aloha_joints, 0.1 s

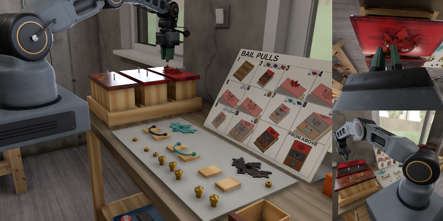R joints -18 61 43 0 76 -169, 657 189 207, 0 0 -100, 12 -99 0, 17. Torso joints 581. Base. Camera -81 -795 376, 56 76 -32, 80 -60 0
[-0.307, 1.072, 0.750, 0.001, 1.323, -2.956, 0.19, 0.581, 0.000, 0.000, 0.000]

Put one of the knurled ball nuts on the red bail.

[-0.306, 1.078, 0.759, 0.001, 1.307, -2.957, 0.00, 0.581, 0.000, 0.000, 0.000]
